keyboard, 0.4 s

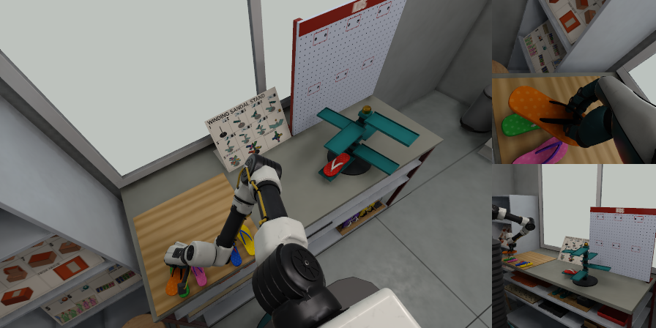R -360 897 233, -15 99 0, -95 -14 29, 13, tips 15 32 124, 23 61 126, 6 57 124, -10 43 56, -22 42 51. Base. Camera 1025, -10 79 60, 99 12 0

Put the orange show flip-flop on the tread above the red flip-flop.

> d4 r1 w1 e1 x13
